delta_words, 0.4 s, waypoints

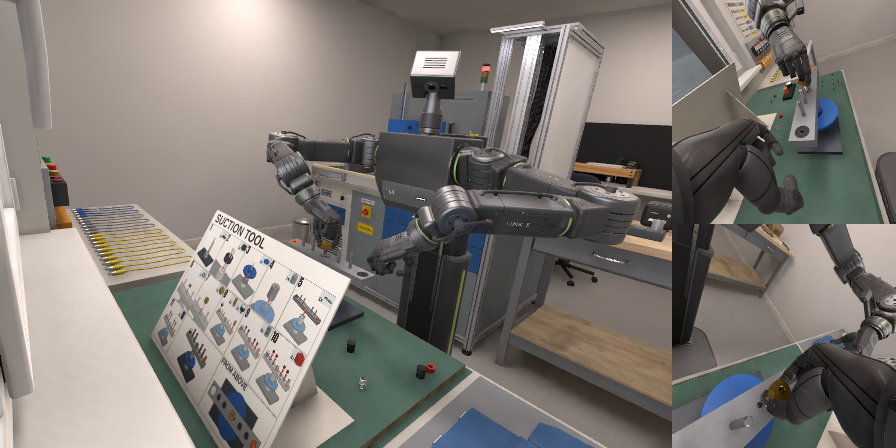R -2 285 831, 0 100 0, 93 0 -36, 12, tips 13 23 104, 13 57 105, 5 37 53, -8 35 47, -18 35 42. L 135 291 677, 6 96 26, 97 0 -23, 17, tips 14 -19 90, 14 -60 92, 5 -37 62, -8 -34 55, -18 -33 50. Base. Camera 1273, 2 27 96, 100 -8 0

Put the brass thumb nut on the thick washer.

R down 2 near 1 tipaway 0 close 12t501513497i502488497m500500501r500500500l500500500 L right 0 open 1t499500500m500500500r500500500l500500500 B500500500
